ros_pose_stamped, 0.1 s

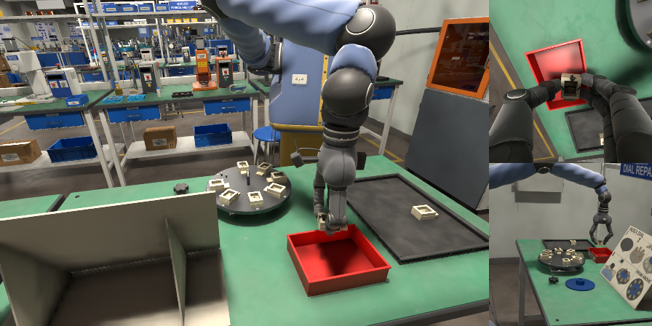R 896 66 114, -1 0 -100, -99 -14 1, 28, tips 0 -25 176, 15 25 177, -15 25 178. Camera 1352 16 473, -86 -24 -46, -25 97 -4
pose: {position: {x: 0.8958, y: 0.0665, z: 0.1144}, orientation: {x: 0.755, y: -0.656, z: -0.004, w: 0.005}}
gripper: {position: 0.0276}
thumb: {thumb_x: 0.0000, thumb_y: -0.0253, thumb_z: 0.1756}
index: {index_x: 0.0152, index_y: 0.0248, index_z: 0.1774}
middle: {middle_x: -0.0152, middle_y: 0.0248, middle_z: 0.1777}

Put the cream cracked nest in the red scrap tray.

pose: {position: {x: 0.9087, y: 0.0838, z: 0.0803}, orientation: {x: 0.763, y: -0.646, z: 0.001, w: 0.002}}
gripper: {position: 0.0131}
thumb: {thumb_x: 0.0000, thumb_y: 0.0001, thumb_z: 0.1646}
index: {index_x: 0.0152, index_y: 0.0048, index_z: 0.1704}
middle: {middle_x: -0.0152, middle_y: 0.0046, middle_z: 0.1701}
